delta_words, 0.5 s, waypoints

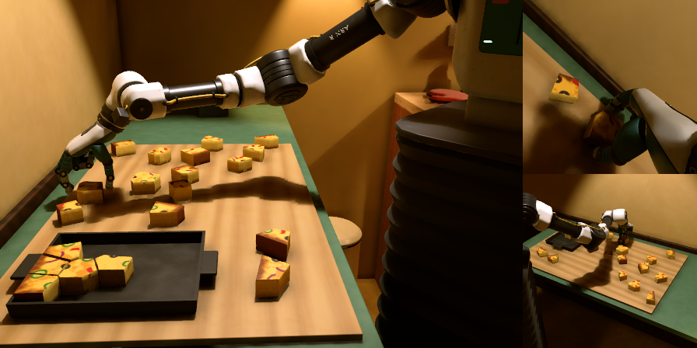R -366 392 954, 0 100 0, -98 0 -20, 65, tips 15 7 125, 23 87 125, 6 87 126, -10 40 66, -21 39 59. Base. Camera 439, 0 36 93, 100 -1 0

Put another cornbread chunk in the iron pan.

R up 1 close 10t500505500i500493500m500493500r500500499l500500499 B501500500
